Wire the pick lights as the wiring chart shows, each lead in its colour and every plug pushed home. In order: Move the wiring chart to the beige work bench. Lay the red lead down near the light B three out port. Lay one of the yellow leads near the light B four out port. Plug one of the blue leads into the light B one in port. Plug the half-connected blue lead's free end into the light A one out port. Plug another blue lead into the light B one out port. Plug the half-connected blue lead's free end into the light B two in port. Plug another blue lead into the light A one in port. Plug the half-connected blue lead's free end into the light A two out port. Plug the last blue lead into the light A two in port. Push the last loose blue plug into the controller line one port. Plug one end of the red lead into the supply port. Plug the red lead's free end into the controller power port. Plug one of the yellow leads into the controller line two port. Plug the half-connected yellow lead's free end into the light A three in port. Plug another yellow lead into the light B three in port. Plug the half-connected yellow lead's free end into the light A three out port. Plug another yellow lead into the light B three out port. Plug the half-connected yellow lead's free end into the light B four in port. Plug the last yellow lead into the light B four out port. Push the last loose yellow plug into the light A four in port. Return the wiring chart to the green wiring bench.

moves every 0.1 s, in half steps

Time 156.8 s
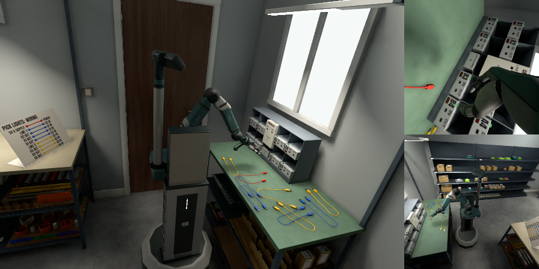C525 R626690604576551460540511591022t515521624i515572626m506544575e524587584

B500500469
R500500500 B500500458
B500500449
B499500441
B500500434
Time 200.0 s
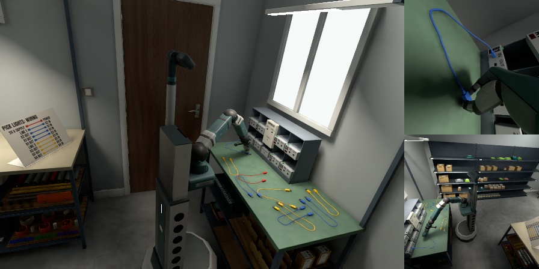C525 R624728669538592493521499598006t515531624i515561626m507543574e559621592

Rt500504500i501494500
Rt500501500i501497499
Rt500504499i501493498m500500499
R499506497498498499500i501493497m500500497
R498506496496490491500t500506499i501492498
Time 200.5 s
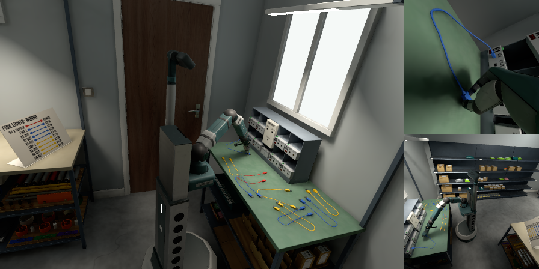C525 R624728669539592493520499598005t515532624i516559626m507543572e559621592

R496508495495480481500m500500497
R493508496493470470500t501505499m500500497
R491508495491464461500m500500497
R491510495490464459500
R493510496490464456500m500500498
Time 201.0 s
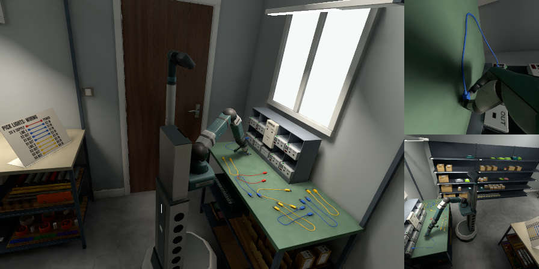C525 R623728669568574503491504600005t516531625i516558626m507544568e557620592

R493512496491466454500
R495512497491470454500
R496512495492476460500
R496510495494482468500
R498508496497490482500
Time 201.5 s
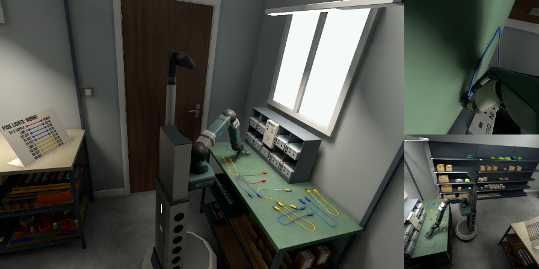C525 R623729669587545517473516595004t516532625i516557626m507544567e557623594

hold
hold
Rt500508498i501493498
Rt501515495i503487495
Rt502522492i504480491m500501498
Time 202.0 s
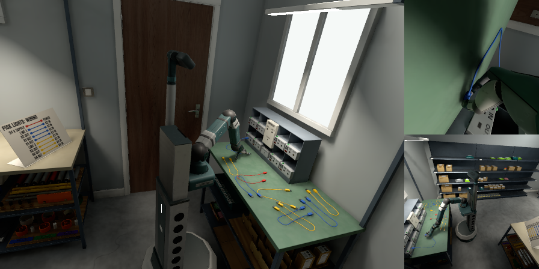C525 R623728669588544518472517595004t516532624i516558626m507544567e557623594

Ri504479491
Ri502478491m500500497
Rm500501498
Rt504521493m500501498
R498506496
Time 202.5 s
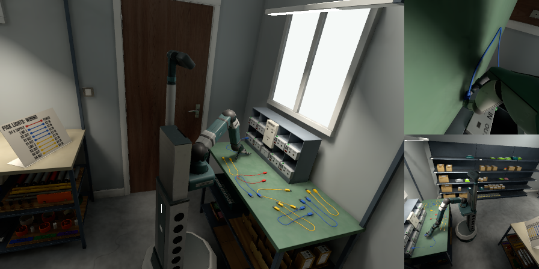C525 R623728669588544518472516595004t514533624i518557626m507545563e557623594

R498498496
R498488496
R495470497t505521492
R492456498t505515495i500485494
R488450497500498500500t505510497i498490496m500500499
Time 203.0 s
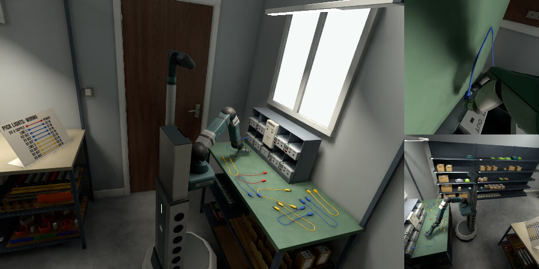C525 R621721668588545518472517594004t515532624i518557626m507545563e555618592

R484448495i499490496
R484452495500498500500
R486458496
R490472496
R497484498
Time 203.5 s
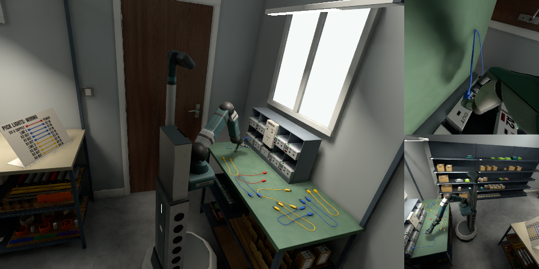C525 R618711667587545519471517594005t518532624i516558626m507545562e551609588

hold
Rt500510497
R500500500
hold
R498494503
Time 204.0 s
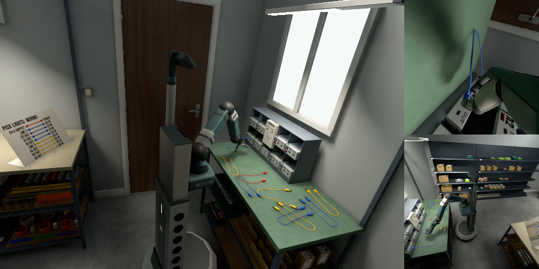C525 R618710667587545519471517594005t517532624i516558626m507545562e550608587

R495470520502498501500
R491440537503496502500
R485420547502496504500
R484410553504496505500
R483408558504496505500
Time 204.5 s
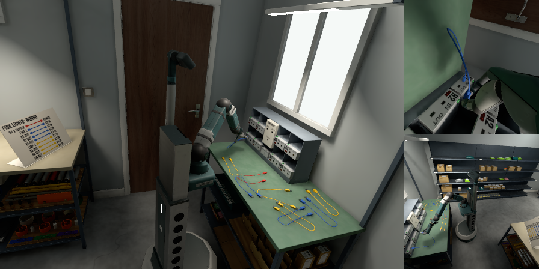C525 R614691679585547523467513594005t517532624i516558626m507545562e545603585

R486412562504496505500
R494424562502496504500t499510497
R503440560502498504500t499512497i502488497
R512460557t499514496i502486495
R520476552502498501500t501516495i503484494
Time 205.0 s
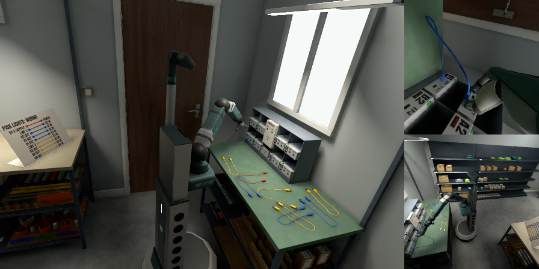C525 R615675695583549526465511593004t515532624i516558626m507545562e543603587

R519488545t502518494i503482493
R517494534t502520493i503481492
R511498521t503522492i504479491
R505500510t502515495i503485494
R501498506t502510497i502490497
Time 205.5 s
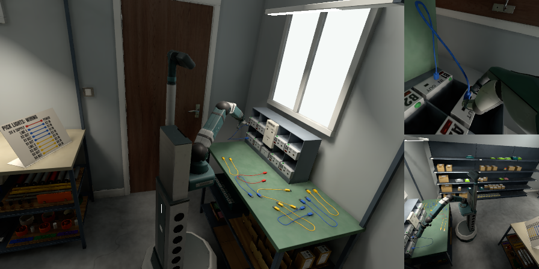C525 R619674701583549526465510593004t515532624i516557626m507545562e545609591

Rt501510497
hold
hold
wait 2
R501500498500500500500
hold
